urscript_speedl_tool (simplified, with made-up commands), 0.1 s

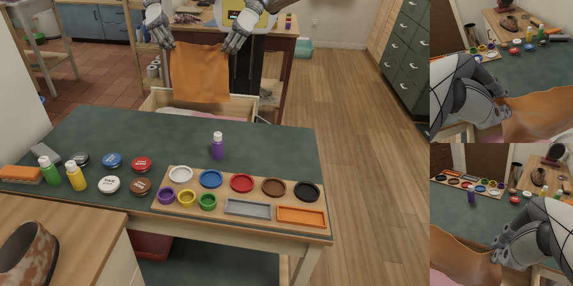R -160 356 1021, 43 90 -8, -18 0 -98, 0, tips 17 42 136, 25 54 136, 6 52 136, -11 52 131. L 43 356 985, -47 88 8, 18 0 98, 0, tips 18 -45 134, 25 -59 136, 7 -57 135, -11 -52 131. Base. Camera 1376, 0 63 78, 100 0 0

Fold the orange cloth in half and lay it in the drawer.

right: speedl(in_tool([-0.026, -0.032, 0.038, 0.00, 0.00, 0.00]), a=5)
right: rq_move(255)
right: set_thumb([0.000, 0.000, 0.000])
right: set_index([0.000, 0.000, 0.000])
right: set_middle([0.000, 0.000, 0.000])
right: set_ring([0.000, 0.000, 0.000])
left: speedl(in_tool([-0.028, 0.027, 0.047, -0.01, -0.03, 0.02]), a=5)
left: rq_move(255)
left: set_thumb([0.000, 0.000, 0.000])
left: set_index([0.000, 0.000, 0.000])
left: set_middle([0.000, 0.000, 0.000])
left: set_ring([0.000, 0.000, 0.000])
set_base([0.000, 0.000, 0.00])
